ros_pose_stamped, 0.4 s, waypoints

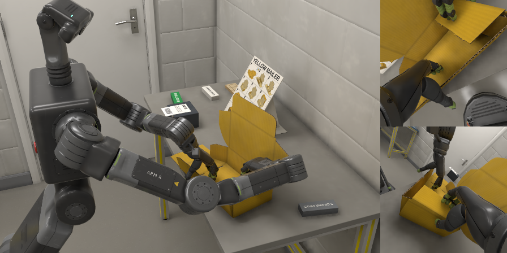R 531 -140 887, -8 30 -95, -26 92 31, 50, tips 15 13 124, 21 77 125, 4 80 125, -12 74 122, -27 76 109. L 397 1 833, -22 -2 -97, -97 -9 23, 96, tips 15 9 124, 21 -102 125, 4 -102 125, -13 -103 121, -28 -102 104. Base. Camera 20 -1186 1802, 24 82 -51, 95 -30 -3
right_pose: {position: {x: 0.5306, y: -0.1397, z: 0.8869}, orientation: {x: 0.133, y: -0.978, z: -0.156, w: 0.019}}
right_gripper: {position: 0.0501}
right_thumb: {thumb_x: 0.0150, thumb_y: 0.0135, thumb_z: 0.1239}
right_index: {index_x: 0.0209, index_y: 0.0770, index_z: 0.1251}
right_middle: {middle_x: 0.0041, middle_y: 0.0801, middle_z: 0.1251}
right_ring: {ring_x: -0.0122, ring_y: 0.0740, ring_z: 0.1220}
right_little: {little_x: -0.0272, little_y: 0.0755, little_z: 0.1089}
left_pose: {position: {x: 0.3969, y: 0.0006, z: 0.8334}, orientation: {x: 0.733, y: -0.671, z: -0.077, w: 0.083}}
left_gripper: {position: 0.0957}
left_thumb: {thumb_x: 0.0146, thumb_y: 0.0086, thumb_z: 0.1241}
left_index: {index_x: 0.0208, index_y: -0.1019, index_z: 0.1254}
left_middle: {middle_x: 0.0037, middle_y: -0.1023, middle_z: 0.1254}
left_ring: {ring_x: -0.0127, ring_y: -0.1029, ring_z: 0.1213}
left_little: {little_x: -0.0276, little_y: -0.1020, little_z: 0.1036}
base: {forward: 0.0000, left: 0.0000, turn_left: 0.000}

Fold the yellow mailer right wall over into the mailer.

right_pose: {position: {x: 0.5295, y: -0.1391, z: 0.8771}, orientation: {x: 0.133, y: -0.980, z: -0.145, w: 0.020}}
right_gripper: {position: 0.0492}
right_thumb: {thumb_x: 0.0151, thumb_y: 0.0142, thumb_z: 0.1236}
right_index: {index_x: 0.0216, index_y: 0.0775, index_z: 0.1251}
right_middle: {middle_x: 0.0041, middle_y: 0.0788, middle_z: 0.1254}
right_ring: {ring_x: -0.0122, ring_y: 0.0738, ring_z: 0.1220}
right_little: {little_x: -0.0273, little_y: 0.0753, little_z: 0.1089}
left_pose: {position: {x: 0.3962, y: 0.0003, z: 0.8225}, orientation: {x: 0.733, y: -0.671, z: -0.077, w: 0.083}}
left_thumb: {thumb_x: 0.0146, thumb_y: 0.0082, thumb_z: 0.1242}
left_index: {index_x: 0.0208, index_y: -0.1021, index_z: 0.1259}
left_middle: {middle_x: 0.0038, middle_y: -0.1024, middle_z: 0.1254}
left_ring: {ring_x: -0.0126, ring_y: -0.1032, ring_z: 0.1220}
left_little: {little_x: -0.0275, little_y: -0.1022, little_z: 0.1037}
base: {forward: -0.0001, left: 0.0000, turn_left: 0.000}
